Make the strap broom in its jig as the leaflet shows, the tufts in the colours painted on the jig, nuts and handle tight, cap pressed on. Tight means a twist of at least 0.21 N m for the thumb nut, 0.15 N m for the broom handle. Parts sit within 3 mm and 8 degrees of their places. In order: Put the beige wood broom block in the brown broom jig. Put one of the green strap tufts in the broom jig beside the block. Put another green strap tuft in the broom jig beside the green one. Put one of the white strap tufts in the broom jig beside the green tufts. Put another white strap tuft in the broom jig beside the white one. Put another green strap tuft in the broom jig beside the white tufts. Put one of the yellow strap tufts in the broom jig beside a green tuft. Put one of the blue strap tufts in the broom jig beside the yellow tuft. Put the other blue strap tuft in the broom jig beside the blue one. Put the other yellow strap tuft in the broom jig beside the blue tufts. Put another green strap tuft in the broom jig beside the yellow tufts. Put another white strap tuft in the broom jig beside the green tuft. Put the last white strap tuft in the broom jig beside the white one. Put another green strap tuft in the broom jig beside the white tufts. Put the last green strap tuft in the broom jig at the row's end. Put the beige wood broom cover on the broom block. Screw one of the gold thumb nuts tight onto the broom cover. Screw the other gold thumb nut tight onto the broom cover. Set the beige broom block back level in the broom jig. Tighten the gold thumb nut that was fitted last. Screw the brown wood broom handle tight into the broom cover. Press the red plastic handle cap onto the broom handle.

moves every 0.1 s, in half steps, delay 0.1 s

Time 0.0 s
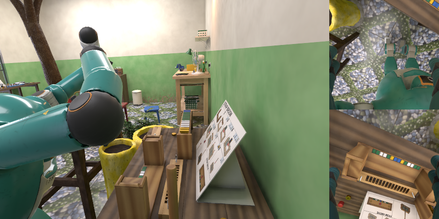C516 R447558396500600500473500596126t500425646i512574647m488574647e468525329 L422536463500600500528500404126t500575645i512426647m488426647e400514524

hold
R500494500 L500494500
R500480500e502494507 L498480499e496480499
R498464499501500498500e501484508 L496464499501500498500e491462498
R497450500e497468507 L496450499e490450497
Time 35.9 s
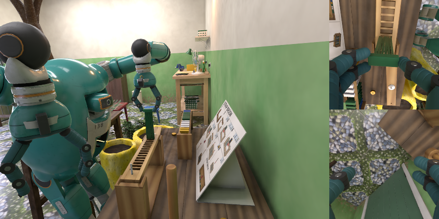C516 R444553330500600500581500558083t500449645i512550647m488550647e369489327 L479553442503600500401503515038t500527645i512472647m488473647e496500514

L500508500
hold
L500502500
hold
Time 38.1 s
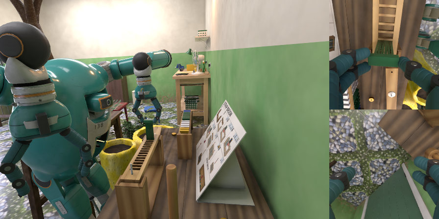C516 R444553330500600500581500558083t500449645i512550647m488550647e369489327 L478567441503600500401503515038t500527645i512472647m488473647e497508513

L498546499
L498544499
L498544499
L500542500
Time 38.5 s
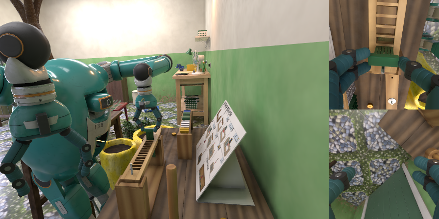C516 R444553330500600500581500558083t500449645i512550647m488550647e369489327 L478576441503600500401503515038t500527645i512472647m488473647e498514513

L499534502
L500522500
L500516500
L500512500
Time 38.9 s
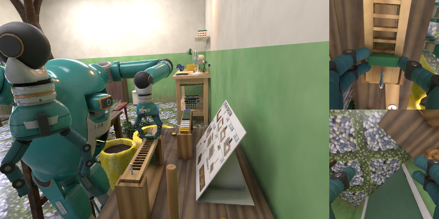C516 R444553330500600500581500558083t500449645i512550647m488550647e369489327 L478583441503600500401503515038t500527645i512472647m488473647e498517513

hold
hold
Lt500493499i500507498m500506499
Lt500498500i500502500m500502500
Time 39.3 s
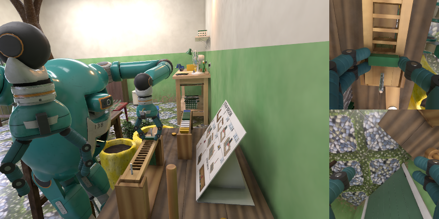C516 R444553330500600500581500558083t500449645i512550647m488550647e369489327 L478584441503600500401503515038t500528645i512473647m488473647e498518513

Lt500501500i500499500m500499500
Lt500502500i500498500m500498500
Lt500503500i500496500m500496500
Lt500504500i500495500m500495500
Lt500509500i500490500m500490500
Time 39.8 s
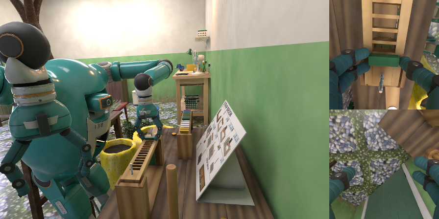C516 R444553330500600500581500558083t500449645i512550647m488550647e369489327 L478584441503600500401503515043t500531646i512470647m488471647e498518513

Lt500507500i500490500m500490500
Li500493500
Li500499500m500498500
Lm500501500
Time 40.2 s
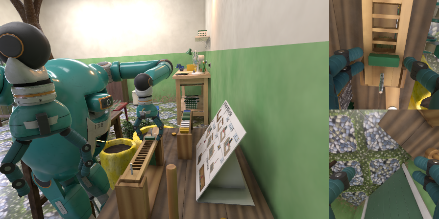C516 R444553330500600500581500558083t500449645i512550647m488550647e369489327 L478584441503600500401503515059t500538645i512462647m488462647e498518513

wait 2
L501492498i500501500
L501480498
L500462500
L502448504
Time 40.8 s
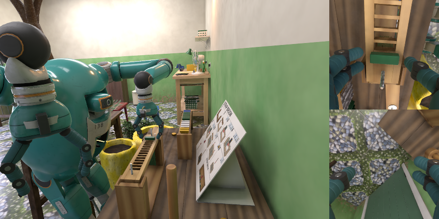C516 R444553330500600500581500558083t500449645i512550647m488550647e369489327 L478580441503600500401503515058t500538646i512463647m488462647e498516513

L510438513
L520440529e492458535
L535462556502500501500
L548484577
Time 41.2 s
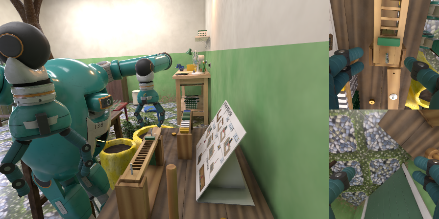C516 R444553330500600500581500558083t500449645i512550647m488550647e369489327 L483568447503600500401503515058t500538645i512463647m488462647e497508521

L554502589
L554504589
L554504587499500502500
L553504584
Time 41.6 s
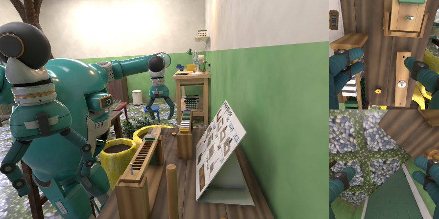C516 R444553330500600500581500558083t500449645i512550647m488550647e369489327 L494569466502600499401502515058t500538645i512463647m488462647e492509541

L555504585502500501500
L555506588e463494568
L554506589
L554506587500502500500
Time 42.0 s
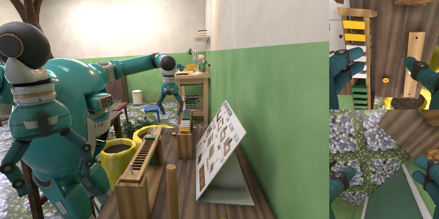C516 R444553330500600500581500558083t500449645i512550647m488550647e369489327 L505570483501600500401501515058t500538645i512463647m488462647e487509553

L552504585
L552502585
L552506585502500501500
L550512581
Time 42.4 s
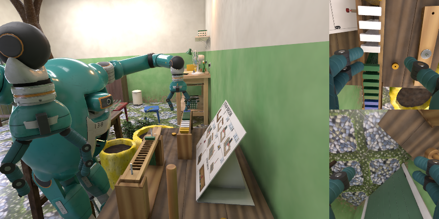C516 R444553330500600500581500558083t500449645i512550647m488550647e369489327 L516570501501600499401501516058t500538645i512463647m488462647e479509565

L540528565
L528544545500500500500
L515554523e500514503
L509556508
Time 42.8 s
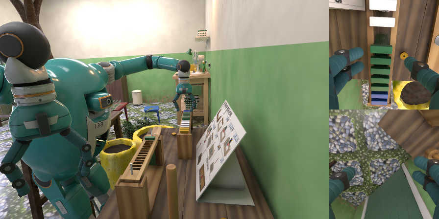C516 R444553330500600500581500558083t500449645i512550647m488550647e369489327 L524578513500600500401500516058t500538645i512463647m488462647e475511569

L506550499
L501540498
L498528499
L498520499
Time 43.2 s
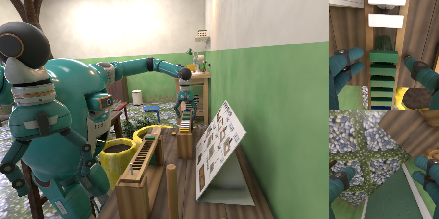C516 R444553330500600500581500558083t500449645i512550647m488550647e369489327 L525587514500600500401500516058t500538645i512463647m488462647e476514569

hold
L501504498
hold
L500500500
Lt500496500i500504500m500504500
